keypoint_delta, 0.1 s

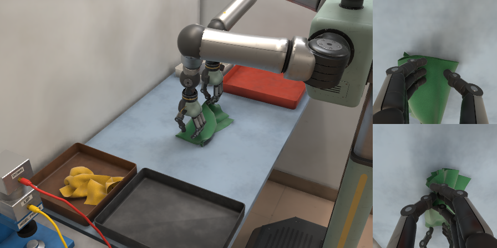R 105 847 1426, 0 100 0, 88 0 -48, 0, tips 0 -5 146, 23 -1 144, 0 11 149, -23 -4 144. L 13 894 1262, 0 100 0, -88 0 47, 34, tips 0 27 145, 23 -25 146, 0 -25 146, -23 -25 147. Base. Camera 933, 0 56 83, 100 0 0

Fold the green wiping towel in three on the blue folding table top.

R500500500496500502504500498t500513494i500500500m500487495r500499499 L499494499496500501504500497t500500500i500500500m500500500r500501500 B500500500
